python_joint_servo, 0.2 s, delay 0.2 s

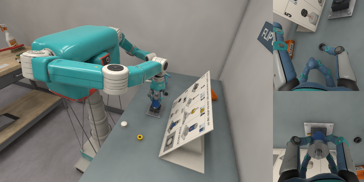R joints 89 7 -81 70 -92 82 -152, 425 80 959, 1 0 -100, 62 79 0, 44, tips 0 -28 123, 28 0 123, 0 29 122, -29 0 123. L joints -7 55 -11 130 -132 48 -84, 402 296 927, 65 -42 -64, -53 -85 1, 36, tips 0 25 123, 98 0 106, 0 -25 124, 17 0 79. Torso joints 505. Base. Camera 611 -556 1481, -36 73 -58, 90 44 0
right.servo_j([1.560, 0.116, -1.406, 1.215, -1.605, 1.425, -2.652])
right.gripper.move(0.044)
right.move_thumb(0.000, -0.028, 0.123)
right.move_index(0.028, 0.000, 0.123)
right.move_middle(0.000, 0.029, 0.122)
right.move_ring(-0.029, 0.000, 0.123)
left.servo_j([-0.118, 0.965, -0.198, 2.265, -2.303, 0.836, -1.469])
left.gripper.move(0.036)
left.move_thumb(0.000, 0.025, 0.123)
left.move_index(0.098, 0.000, 0.106)
left.move_middle(0.000, -0.025, 0.124)
left.move_ring(0.017, 0.000, 0.079)
torso.move(0.505)
base.move(0.000, 0.000, 0.000)

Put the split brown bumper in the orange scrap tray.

right.servo_j([1.565, 0.119, -1.403, 1.219, -1.603, 1.429, -2.648])
right.gripper.move(0.029)
right.move_thumb(0.000, -0.016, 0.118)
right.move_index(0.010, 0.000, 0.115)
right.move_middle(0.000, 0.012, 0.116)
right.move_ring(-0.010, 0.000, 0.116)
left.move_ring(0.017, 0.000, 0.080)
